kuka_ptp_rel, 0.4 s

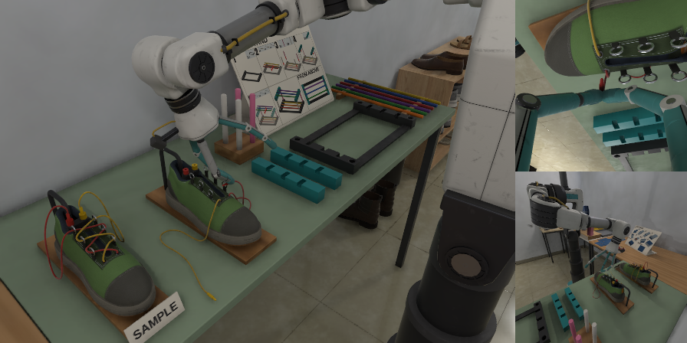R joints 79 16 -100 101 84 -101 139, 467 -49 940, -15 -37 -92, 62 -76 20, 70, tips 0 -4 199, 4 4 198, -99 57 192. Torso joints 480. Camera -10 487 1419, 51 -67 -54, -80 -61 1

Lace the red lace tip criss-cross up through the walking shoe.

PTP_REL {A1 -0.87, A2 -2.12, A3 -0.82, A4 -4.32, A5 -1.36, A6 0.72, A7 -3.81}
GRIP(66.2)
